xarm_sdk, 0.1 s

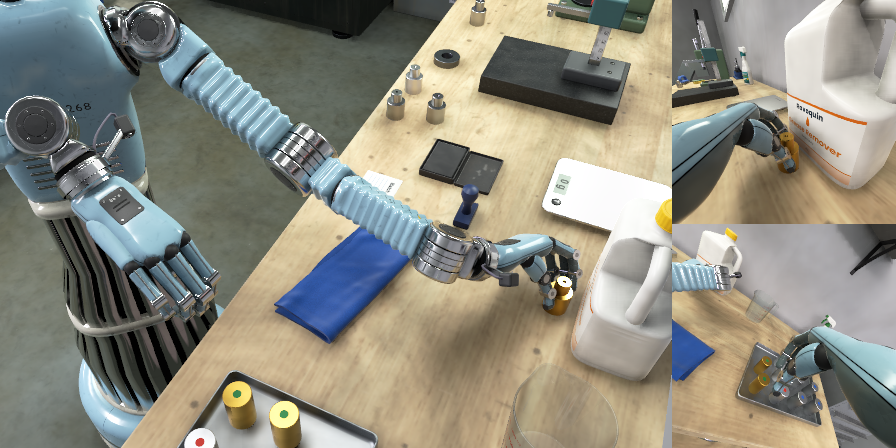R 515 141 214, 0 0 -100, 84 55 0, 30, tips 16 66 127, 25 112 127, 6 113 127, -11 113 122, -27 116 106. L 574 697 37, 50 28 -82, 44 -90 -4, 33, tips 15 -66 127, 26 -116 128, 7 -115 127, -11 -109 123, -28 -112 106. Camera 1033 177 825, -66 22 -72, 32 95 -1
right.set_servo_cartesian([515.1, 141.0, 214.3, 179.9, -0.1, 123.4])
right.set_gripper_position(237)
right.move_thumb(16.2, 65.9, 126.8)
right.move_index(24.7, 112.5, 127.3)
right.move_middle(6.3, 112.6, 126.9)
right.move_ring(-11.3, 112.7, 122.2)
right.move_little(-27.2, 116.0, 106.4)
left.set_servo_cartesian([573.9, 697.4, 36.8, -177.1, -35.0, 24.3])
left.set_gripper_position(263)
left.move_thumb(15.3, -65.9, 127.1)
left.move_index(25.6, -116.2, 127.7)
left.move_middle(6.7, -115.5, 127.3)
left.move_ring(-10.9, -108.9, 122.6)
left.move_little(-27.5, -111.6, 105.8)

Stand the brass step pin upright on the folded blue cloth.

right.set_servo_cartesian([515.1, 141.2, 214.3, 179.9, -0.1, 123.3])
right.set_gripper_position(238)
right.move_thumb(16.2, 65.7, 126.5)
right.move_index(25.2, 113.1, 127.4)
right.move_middle(6.3, 112.4, 126.9)
right.move_ring(-11.2, 112.7, 122.1)
right.move_little(-27.1, 116.2, 106.4)
left.set_servo_cartesian([574.2, 697.5, 36.6, -177.3, -35.0, 24.4])
left.set_gripper_position(144)
left.move_thumb(17.2, -81.1, 124.2)
left.move_index(23.6, -99.2, 124.7)
left.move_middle(6.5, -106.1, 126.0)
left.move_ring(-11.0, -108.5, 122.5)
left.move_little(-27.5, -111.3, 105.8)
